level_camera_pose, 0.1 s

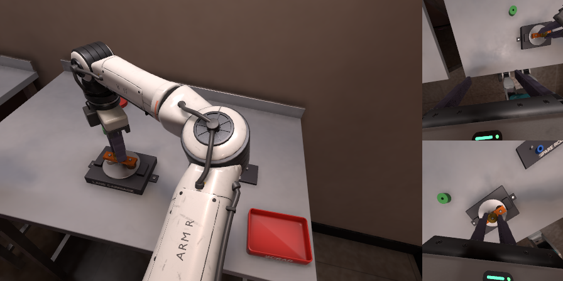R -193 502 419, 0 100 0, 58 0 -81, 29. L -472 324 363, 0 100 0, 98 0 -21, 128. Base. Camera 1470, 7 72 69, 99 -10 0
R452625355500600500558500419029 L382581341500600500598500479128 B500500500

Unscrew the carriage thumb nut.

R452625355500600500589500455020
